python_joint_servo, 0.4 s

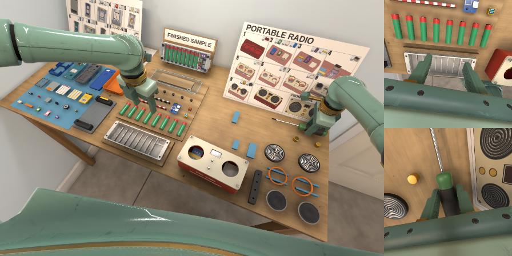R joints 59 25 -57 30 84 -85 -52, 560 -376 26, -1 -1 -100, 98 -21 -1, 32. L joints 90 44 -110 97 107 -80 58, 465 236 151, 0 0 -100, -34 -94 0, 60. Torso joints 416. Base. Camera 110 12 638, 52 9 -85, 17 -99 0
right.servo_j([1.029, 0.442, -0.990, 0.527, 1.474, -1.487, -0.912])
right.gripper.move(0.032)
left.servo_j([1.572, 0.759, -1.920, 1.692, 1.865, -1.405, 1.013])
left.gripper.move(0.060)
torso.move(0.416)
base.move(0.000, 0.000, 0.000)

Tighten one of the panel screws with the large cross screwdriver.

right.servo_j([0.914, 0.665, -1.033, 1.130, 1.360, -1.512, -0.698])
right.gripper.move(0.022)
left.servo_j([1.610, 0.683, -1.910, 1.722, 1.906, -1.451, 1.067])
